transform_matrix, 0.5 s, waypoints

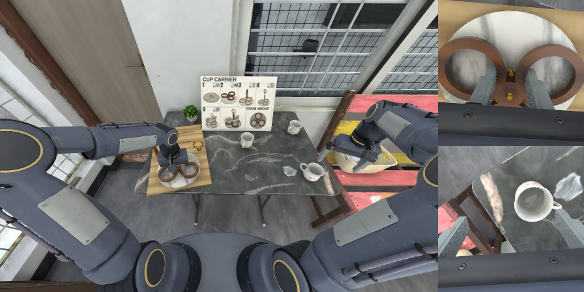R 373 -455 436, 0 0 -100, 42 91 0, 110. L 409 183 331, 0 0 -100, -18 98 0, 36. Base. Head 0 48. Camera 51 -1 897, 67 0 -75, 0 -100 0
right matrix: -0.909 0.416 -0.002 0.373 0.416 0.909 0.000 -0.455 0.002 -0.001 -1.000 0.436; gripper: 0.110
left matrix: -0.983 -0.183 0.000 0.409 -0.183 0.983 0.003 0.183 -0.001 0.003 -1.000 0.331; gripper: 0.036
base: 0.000 0.000 0.000
head: -0.002 0.839

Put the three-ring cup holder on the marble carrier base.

right matrix: -0.909 0.416 -0.002 0.372 0.416 0.909 0.000 -0.455 0.002 -0.001 -1.000 0.436
left matrix: -0.983 -0.182 -0.008 0.409 -0.182 0.983 0.003 0.182 0.008 0.004 -1.000 0.325; gripper: 0.027
head: 0.001 0.839
